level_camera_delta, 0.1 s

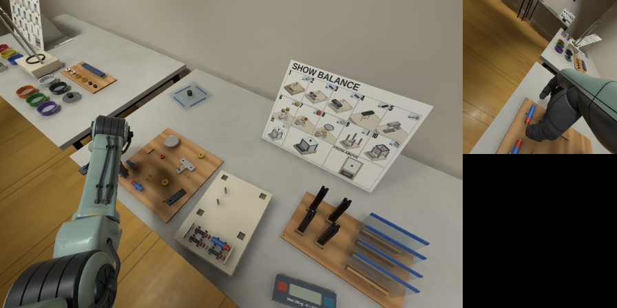R -406 606 419, 0 100 0, -80 0 60, 46, tips 20 11 149, 19 99 150, 8 52 90, -13 48 79. Base. Camera 661, -2 79 61, 100 3 0

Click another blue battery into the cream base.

R500505500500500500494t500504500i500497501m500500500r500500501
